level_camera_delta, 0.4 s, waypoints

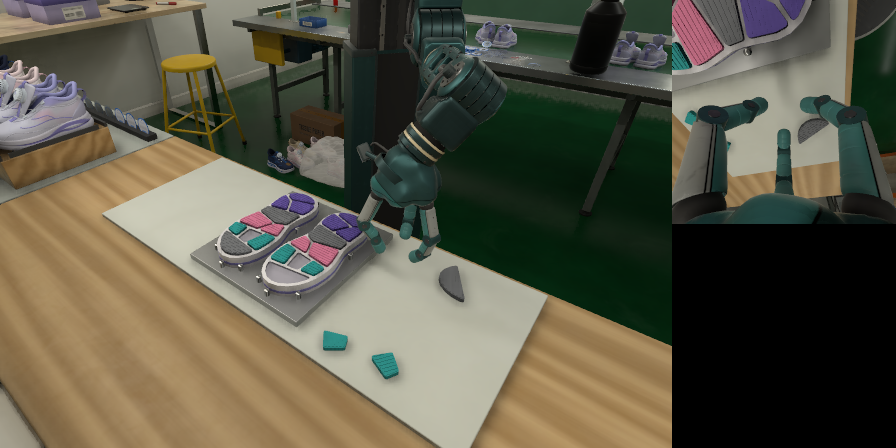R 94 404 503, 0 100 1, 99 0 13, 45, tips 0 -31 153, 27 15 153, -27 15 153. Base. Camera 1300, -1 59 81, 100 1 0

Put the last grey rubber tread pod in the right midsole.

R575520484499440499500i500500500m500500500 B500500500
